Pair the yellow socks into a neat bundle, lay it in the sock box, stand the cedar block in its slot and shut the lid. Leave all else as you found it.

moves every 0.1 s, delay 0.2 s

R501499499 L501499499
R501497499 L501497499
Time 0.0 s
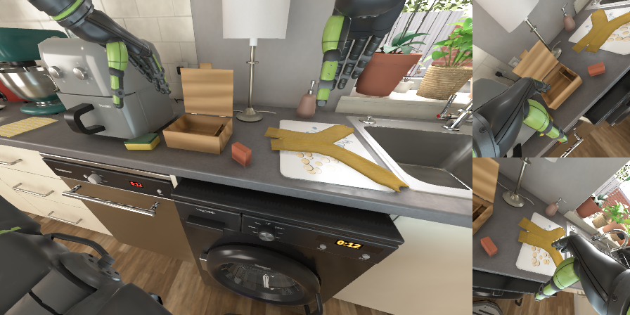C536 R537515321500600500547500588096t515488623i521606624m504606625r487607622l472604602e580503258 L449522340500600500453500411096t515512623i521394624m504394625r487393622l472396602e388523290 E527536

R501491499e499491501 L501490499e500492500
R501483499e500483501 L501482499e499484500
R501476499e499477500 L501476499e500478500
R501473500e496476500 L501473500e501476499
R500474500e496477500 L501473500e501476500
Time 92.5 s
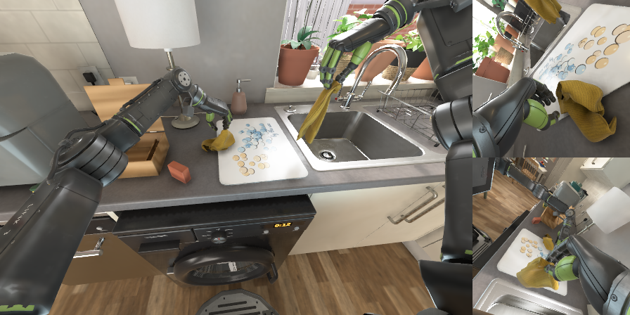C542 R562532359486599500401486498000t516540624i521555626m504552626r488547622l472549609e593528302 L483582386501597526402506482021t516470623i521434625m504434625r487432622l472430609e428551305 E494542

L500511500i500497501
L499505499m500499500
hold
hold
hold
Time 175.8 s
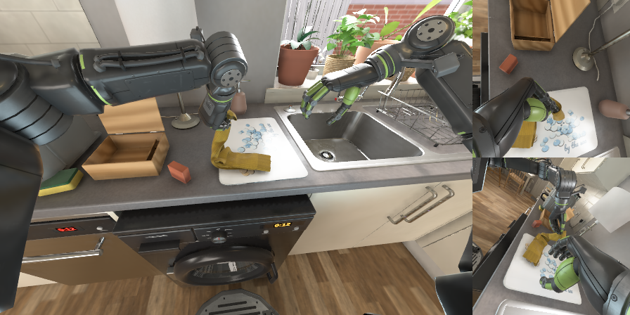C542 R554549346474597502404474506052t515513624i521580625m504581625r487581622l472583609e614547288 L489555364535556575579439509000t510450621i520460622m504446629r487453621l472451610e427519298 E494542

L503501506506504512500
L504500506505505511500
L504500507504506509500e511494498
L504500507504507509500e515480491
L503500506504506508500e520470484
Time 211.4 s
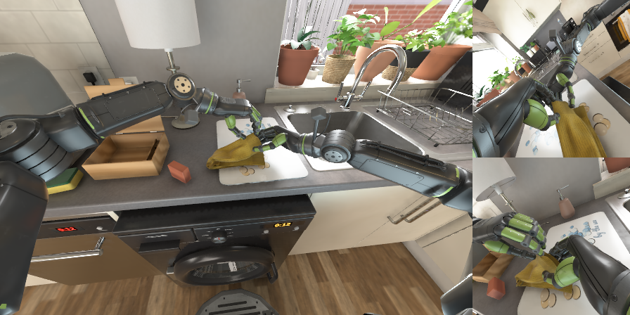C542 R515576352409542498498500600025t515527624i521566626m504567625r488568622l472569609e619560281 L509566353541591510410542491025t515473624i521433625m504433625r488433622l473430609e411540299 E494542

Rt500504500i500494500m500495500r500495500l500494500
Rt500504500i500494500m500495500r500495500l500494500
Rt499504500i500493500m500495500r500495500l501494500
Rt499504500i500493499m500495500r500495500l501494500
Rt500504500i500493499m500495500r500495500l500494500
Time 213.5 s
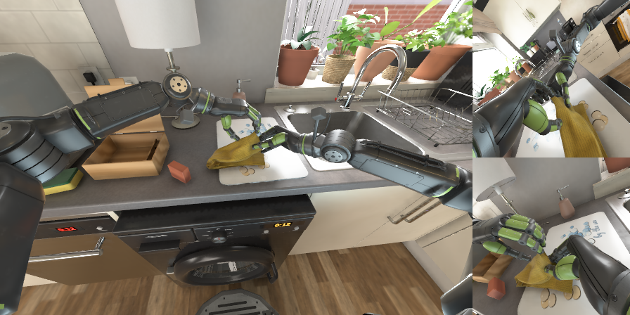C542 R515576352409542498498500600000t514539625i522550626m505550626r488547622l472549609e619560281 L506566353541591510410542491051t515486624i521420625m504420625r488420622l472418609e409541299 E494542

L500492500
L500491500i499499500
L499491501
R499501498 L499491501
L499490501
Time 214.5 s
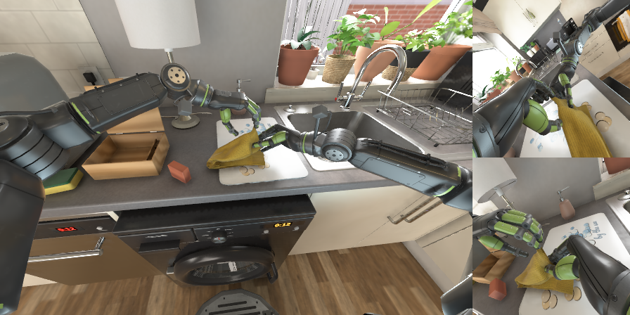C542 R515574352409541498498500600000t515540625i522551626m505550626r488547622l472549609e619560281 L506562354540591510409541491050t515486624i521422626m504420625r488420622l472418609e410539299 E494542

hold
Li500498500
Lt519496501i501486499m500495501r500499500
Lt543470493i502469495m500475502r499488500l498496499
Lt551447476i504446481m500452495r498467497l495486496
Lt532433460i504448476m501440478r496451486l491472487
Lt496437457i502458477m501457477r496453477l491470482
L498501498t484461472i501485487r498476485l493476481
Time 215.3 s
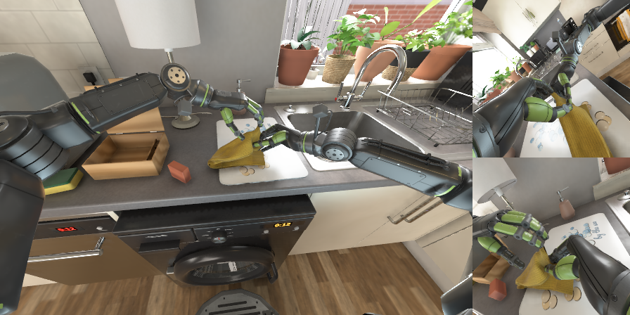C542 R515574352409541499498499600000t515541625i522551626m505550626r488547622l472549609e619559281 L506563354540591510409540491047t559459617i524403625m503391627r487404622l470412608e410539299 E494542

Lt488484489i500495495m500494494
Lt497501502i496510510m500509507r500503503
Lt497516511i490541526m499546521r501525514l501509508
Lt487530513i491572526m500591504r504575509l506544519
Lt473539506i496574512m502590464r506591471l514576498
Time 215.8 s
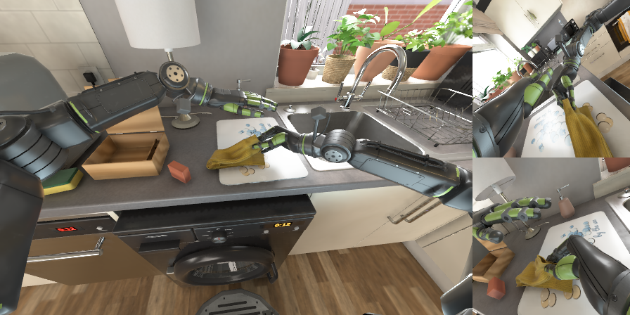C542 R515576351409542498498500600000t515541625i522551626m505550626r488547622l472549609e619560281 L506561354541591510410542490027t560399576i525362603m504351607r483361604l460378586e410539299 E494542

Lt467539494i500546500m503553450r505562450l515567466
Lt471541492r502521461l504535461
Lt472540492i501509498
Lt472540492i501508498m500500497r501501494l503500494
R499499499499501500500 L497496498t472540492r501500495l501500495e500494499
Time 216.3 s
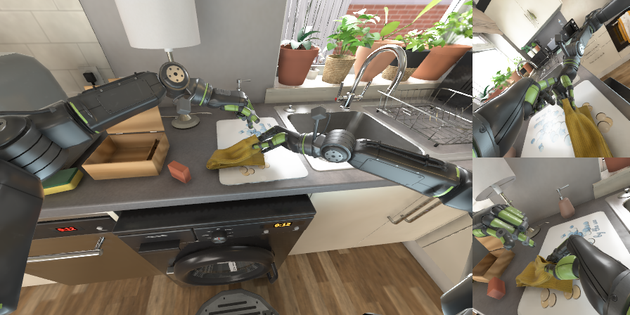C542 R515576351409542498498500600000t515541625i522551626m505550626r488547622l472549609e619560281 L506561354541591510410542490000t552413591i515439628m506456577r489459573l475462569e410539299 E494542

R499500498494505498500 L489487497499500501500t471541491i501507499l501499496
R499500497488509497500 L481477497499500503500t485543486i501506499
R499499498486510497500 L478471497499500503500t487531495i501504499
R499500498486511496500 L478472498498501503500t492511497i500502500
R500500499486511496500 L476482498498501503500t495505498i501504499
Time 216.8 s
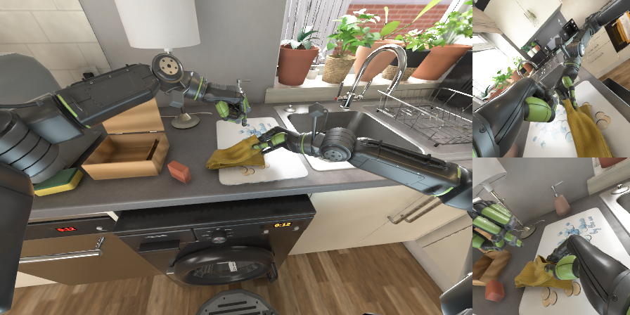C542 R515576351410544500505509599000t515541625i522551626m505550626r488547622l472549609e618560281 L501556354539592509409540490000t530444584i517450625m506456574r490460566l478461560e408535297 E494542

R500500498486511496500 L474490498t498502499i500502500
R500501498486511496500 L473494498499500502500i500501500e488496491
R499501499486510496500 L473495497499500502500
R500501500486510496500 L473495497500500502500
R500502500486511496500 L473495497499500502500
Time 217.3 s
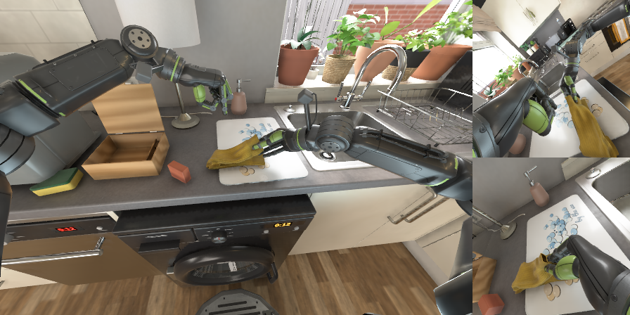C542 R515577351414550506526534590000t515541625i522551626m505550626r488547622l472549609e615557286 L489548353535593506407536490000t521456580i517452625m506456574r490460566l478461560e404531294 E494542

R500502500486511497500 L474494497499501502500
R500502500487510497500 L474494496499501502500
R500501500488509497500e489490512 L474495496499500503500e492496493
R500501499488509497500 L473495497e492495493
R500501500489508497500 L473494497499500502500
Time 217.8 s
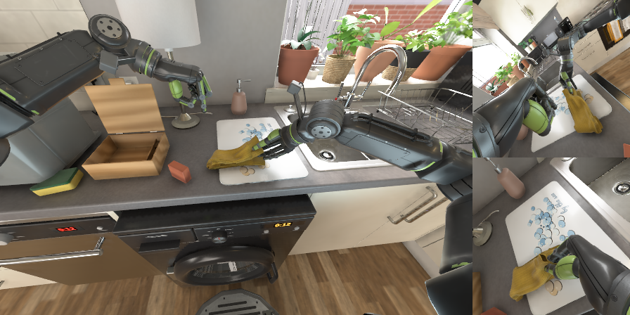C542 R516579352418557509545553572000t515541625i522551626m505550626r488547622l472549609e610554293 L475546352532595505406532490000t521456580i517452625m506456574r490460566l478461560e399531290 E494542

R499502500489508497500 L473493497499501502500
R499502500489508497500 L475493498499501502500
R500502500489508497500 L475495497499500502500
R500502500490508497500 L474495497500500502500
R500501499491508497500 L477495497500500502500
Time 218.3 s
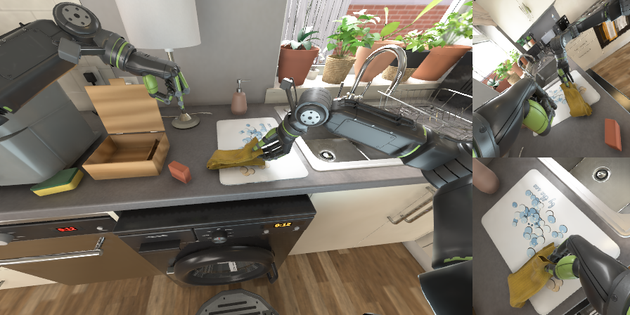C542 R516581352423563508558564551000t515541625i522551626m505550626r488547622l472549609e604550299 L460543351528596503405529490000t521456580i517452625m506456574r490460566l478461560e395530287 E494542

R500500499494505498500 L486497497e498497497
Le500496499
hold
hold
hold
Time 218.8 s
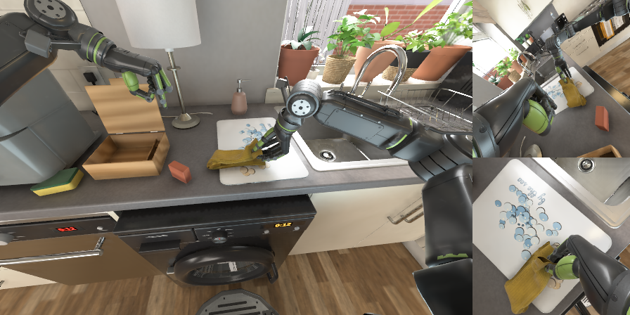C542 R517582352426567507565567536000t515541625i522551626m505550626r488547622l472549609e600549302 L451542350526596503404526490000t521456580i517452625m506456574r490460566l478461560e393529284 E494542

hold
R501499499 L501499499
hold
R501499500
hold
R500499499
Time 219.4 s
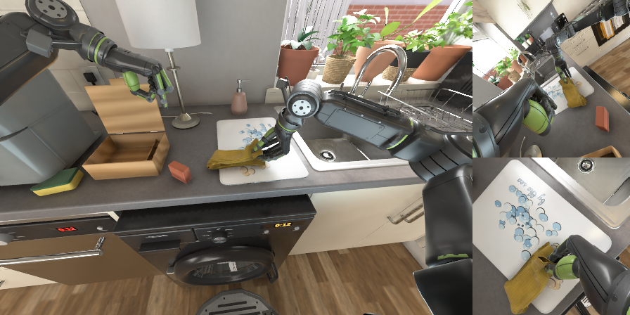C542 R517582352426567507565567536000t515541625i522551626m505550626r488547622l472549609e600549302 L451542350526596503404526490000t521456580i517452625m506456574r490460566l478461560e393529284 E494542

hold
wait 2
R502498499t504531484i497481491m500491495
R503497498t502519491i498491495m499498497r499506500l499505500
Rt500498498i499507500m498511500r499517502l498516501
R502497498t500486500i499509499m499512500r499518500l499517501
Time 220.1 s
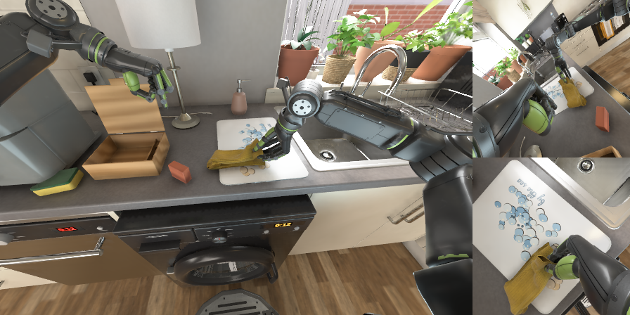C542 R517582352426567507565567536000t515541625i522551626m506550626r487547622l472549609e600549302 L451542350526596503404526490000t521456580i517452625m506456574r490460566l478461560e393529284 E494542

R508496498t501484500i500513499m500513500r501512500l501511500
R514494498i500511500m500509500r501505499l501505499
R516494498t500496500i500506500m500505500l501503499
R516493498501499500500t500496500i500505500m500505500r500505499l501507499
R515490498503495498500t500496500i500505500m500505500r500506500l501507500
